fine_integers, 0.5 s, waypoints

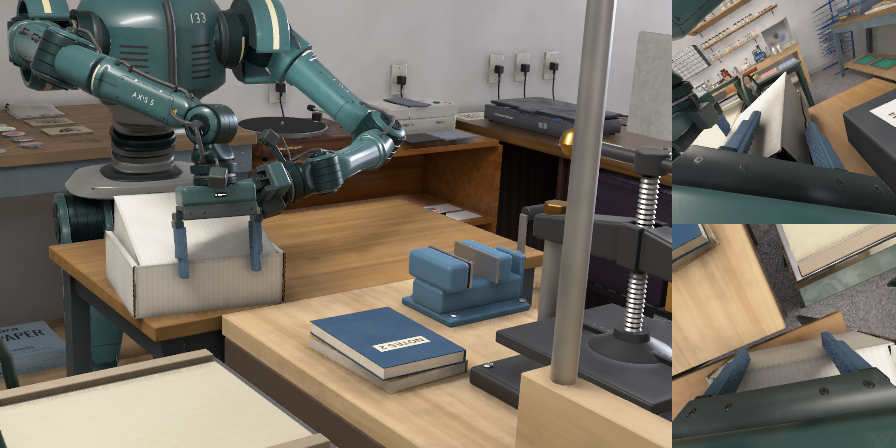R 651 -82 73, 22 0 -98, -5 -100 -1, 100. L 468 -30 117, 7 -98 -17, -79 5 -62, 63. Base. Camera 2058 -593 561, -86 43 -27, 44 90 4
65112,-8211,7286,-31208,725,-3462,9962,46843,-2976,11713,9632,-18356,16015,6312,0,0,0

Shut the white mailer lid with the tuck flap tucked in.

65112,-8218,7234,-31216,691,-3457,9965,46123,-2927,11172,11223,-16769,13920,6309,0,2,0
